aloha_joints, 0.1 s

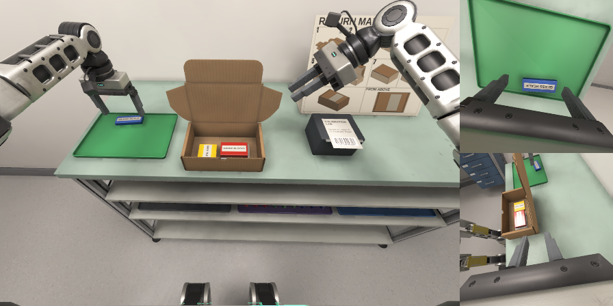R joints 61 39 -41 75 100 -90 -60, 533 -169 172, 2 71 -71, 100 -3 0, 32. L joints 74 35 -65 49 70 -93 7, 583 338 69, -1 -1 -100, 7 100 -1, 108. Torso joints 428. Base. Head 0 52. Camera 115 0 445, 62 0 -78, 0 -100 0
[1.293, 0.603, -1.137, 0.854, 1.227, -1.627, 0.126, 0.98, 1.067, 0.675, -0.720, 1.310, 1.743, -1.563, -1.046, 0.29, 0.428, 0.000, 0.000, 0.000, -0.002, 0.901]

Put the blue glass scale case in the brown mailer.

[1.334, 0.494, -1.134, 0.598, 1.195, -1.572, 0.130, 0.98, 1.067, 0.676, -0.719, 1.312, 1.744, -1.563, -1.046, 0.29, 0.428, 0.000, 0.000, -0.001, 0.000, 0.900]
